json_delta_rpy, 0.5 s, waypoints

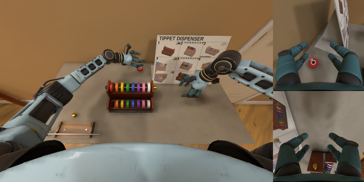R 397 -275 105, 10 17 -98, -99 1 -10, 52, tips 18 -34 131, 19 34 131, -19 33 131, -19 -34 131. L 638 -25 121, 38 -85 -38, -91 -41 0, 57, tips 19 37 131, 19 -36 131, -19 -37 131, -19 37 131. Base. Head 0 58. Camera 121 -1 540, 53 0 -85, 0 -100 0

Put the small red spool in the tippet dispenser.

{"right": {"position": {"x": -2.7, "y": 0.1, "z": 1.2}, "thumb": {"thumb_x": 0.0, "thumb_y": 0.4, "thumb_z": 0.0}, "index": {"index_x": 0.0, "index_y": 0.6, "index_z": -0.4}, "middle": {"middle_x": 0.0, "middle_y": 0.3, "middle_z": 0.0}, "ring": {"ring_x": 0.0, "ring_y": -0.2, "ring_z": 0.0}}, "left": {"position": {"x": -2.4, "y": 0.1, "z": 1.5}, "rotation": {"roll": 0.0, "pitch": -0.1, "yaw": -0.1}, "grip": 0.52, "thumb": {"thumb_x": 0.0, "thumb_y": 0.2, "thumb_z": 0.0}, "index": {"index_x": 0.0, "index_y": -0.3, "index_z": 0.0}, "middle": {"middle_x": 0.0, "middle_y": 0.5, "middle_z": 0.7}, "ring": {"ring_x": 0.0, "ring_y": 0.3, "ring_z": 0.0}}, "base": {"forward": 24.5, "left": 0.1, "turn_left": 0.0}}
